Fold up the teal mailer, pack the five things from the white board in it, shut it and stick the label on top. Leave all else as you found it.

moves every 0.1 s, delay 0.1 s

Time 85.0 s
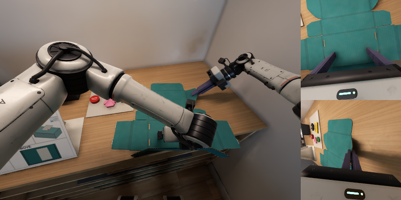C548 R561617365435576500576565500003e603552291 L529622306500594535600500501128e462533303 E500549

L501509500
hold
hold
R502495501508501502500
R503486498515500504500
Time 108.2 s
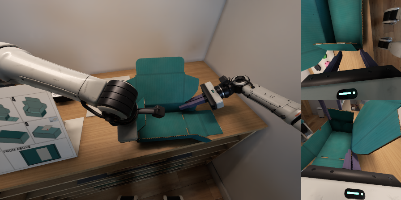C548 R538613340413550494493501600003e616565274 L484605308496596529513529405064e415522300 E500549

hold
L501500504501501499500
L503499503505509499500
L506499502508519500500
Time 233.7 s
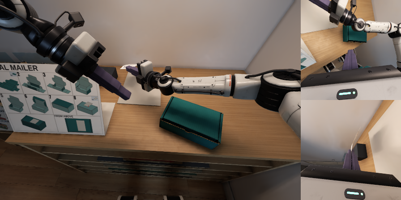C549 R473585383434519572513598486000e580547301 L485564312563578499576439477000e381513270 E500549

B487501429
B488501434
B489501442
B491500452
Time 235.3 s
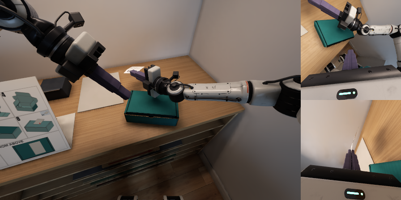C548 R481585371431518570510598485000e591549298 L486564313563578499575439477000e380513271 E500549

R537499449498495506500e552510464 L511516550500497500500
R537499448499495506500e550512458 L512516550500497501500
R537499448499495506500 L512515550501497501500
R536500450498495505500 L512515551501496500500
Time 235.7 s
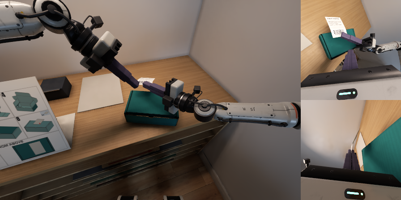C549 R497585349425513565503598483000e613553283 L491570334562578501577439480000e390515283 E500549

R529509456499495504500 L511516551501496500500
R520517465500496503500 L511514547501497500500
R511515480 L507509529
R503505493 L502503510
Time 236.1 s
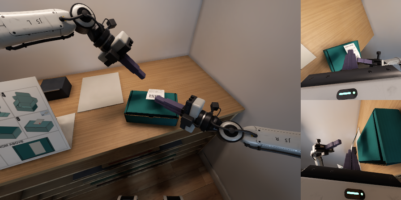C549 R509589332421511561499598481000e627559262 L495577354562578503577439483000e404520294 E500549

hold
hold
hold
L500500501
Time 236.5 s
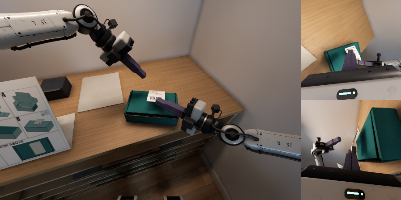C549 R509590331421510560499598481000e627560260 L496577355562578504577439483000e405520295 E500549

R500506500 L506512499
R500516500 L516533494
R500521500e496512498 L527545492498499500500e515514510
R500520498e496510499 L536544492496499500500
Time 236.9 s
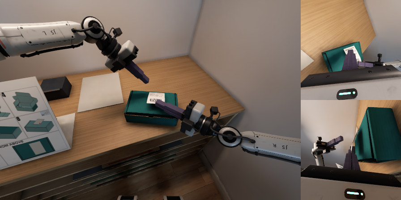C549 R509594331421510560499598481000e627563259 L500586354562578504577439483000e407523296 E500549

R500514497e498506499 L531535495496500501500
R500507498 L515525497
L502517500
R500500500499500500500 L498515500
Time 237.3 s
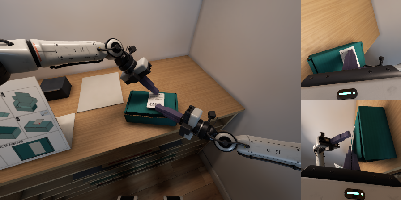C549 R509599330421510560498598482000e625566259 L510600352562579500578439486000e416529301 E500549

R501500500499500500514 L499511500
R501500500500500500510 L500507500
hold
hold
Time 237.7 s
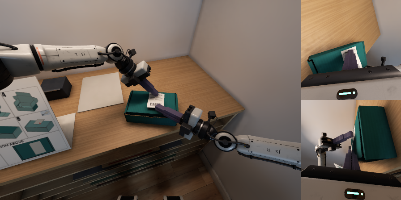C548 R509599330421510560499598481002e626566259 L510602352562578501578438486000e416531301 E500549

hold
hold
R507501496
R518499487
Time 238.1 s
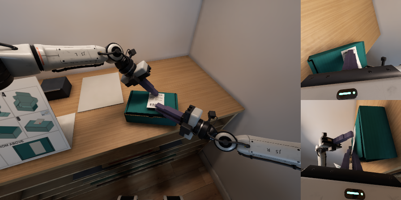C548 R509599330421510560498598481010e626566259 L510602352562578501578438486000e416531301 E500549

R527498481 L500507500495500501500
R529497479 L500507500487500502500
R528492482 L500506500486500502500
R528487486 L500506499
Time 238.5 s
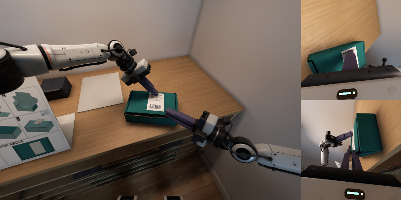C548 R520598322421511561499598481011e632559250 L510602352561578491578438494000e420533302 E500549

R529483491500500501540 L500502499498499501500
R530484495500500501540 L500496499
R532486497500499500540 L499493490500500501500
R533487498500499500540 L497494474
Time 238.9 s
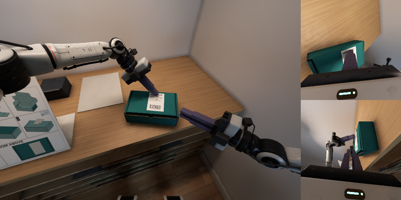C549 R534591318421511561498598481011e638547239 L510601351561579488579439497000e422533303 E500549

R525491498500500500540 L496502471
R511496499500500500540 L498510484
R502499501500500501530 L500512497501500500500
L500509500505501500500
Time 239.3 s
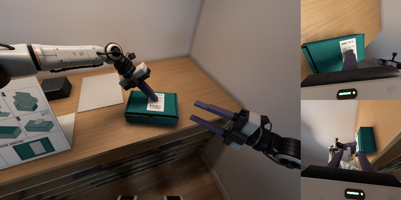C548 R542587317421511560499598481071e639539232 L509602343561579489579438496000e415531301 E500549

L500509500508500500500
L500508500510500500500
L500504500508501500500
L500497500504501500500
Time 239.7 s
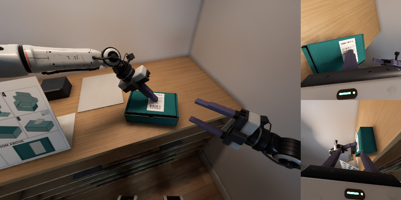C548 R542588317421510560498598481080e639539232 L509602343562578499578438488000e411529299 E500549

L499494490
L498495470
L497502467
L498510483e495496497
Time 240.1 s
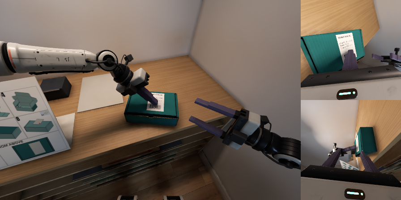C549 R542588317421510560498598481080e639539232 L509601334562578501578439486000e407526297 E500549

L499512497497500500500
L500511500492500501500
L500510500489500502500
L500509499490500503500
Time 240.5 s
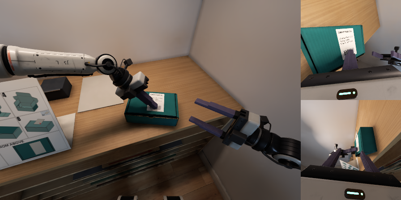C548 R542588317421510560498598481080e639539232 L508603333563578496577437491000e406526296 E500549

L500504499493500502500
L500494499496500501500
R500500500 L494482500501500501540
L486470503508500500540
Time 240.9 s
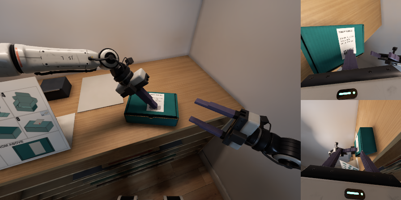C549 R542588317421510560498598481080e639539232 L508600332561578489579438496000e408527297 E500549

L473470505510500500540
L461478507508500501540
L454486509507500502540
L452488509507500502540
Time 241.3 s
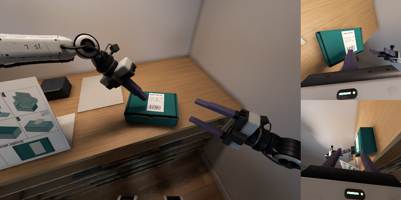C549 R542588317421510560498598481080e639539232 L494589335560580500579440488000e398520290 E500549

L453487508506500501540
L453486508506500501540e475498474
L463491506505500501540
L483496503502500501539
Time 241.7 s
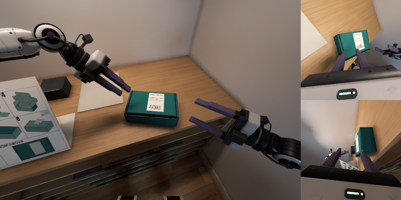C549 R542588317421510560498598481080e639539232 L474583338559580508580443483051e385520279 E500549

hold
hold
hold
L500500500
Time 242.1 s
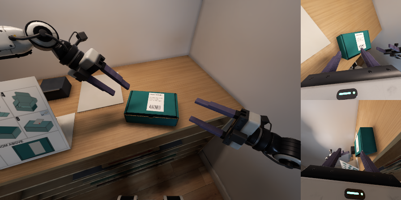C549 R542587317421510560498598481080e639539232 L472583339558581509581444482080e383519277 E500549

hold
hold
hold
hold
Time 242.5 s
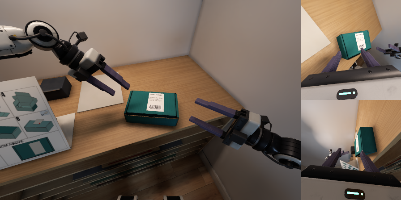C549 R542587317421510560498598481080e639539232 L472583339558581509581444482080e383519277 E500549

hold
hold
hold
hold
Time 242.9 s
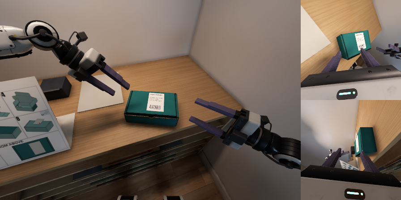C549 R542588317421510560498598481080e639539232 L472583339558581509581444482080e383519277 E500549

done
